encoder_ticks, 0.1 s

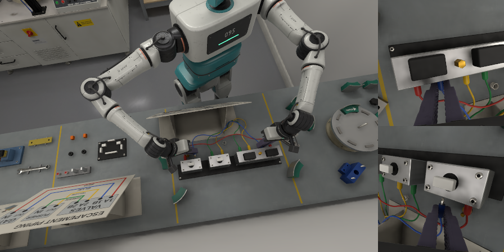R joints 81 87 -96 107 -65 59 -150, 400 -335 56, 14 51 -85, -33 -78 -53, 11. L joints 89 2 -100 53 -73 73 -154, 544 -49 56, -7 -23 -97, -37 -90 24, 11. Torso joints 389. Base. Camera 593 -418 894, -35 14 -93, 52 85 -6
2965,3036,951,3262,1308,2719,342,11,3058,2065,908,2653,1216,2884,299,11,389,0,0,2048

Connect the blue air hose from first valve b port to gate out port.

2966,3037,951,3263,1308,2719,342,0,3057,2064,908,2652,1219,2889,298,0,389,0,0,2048
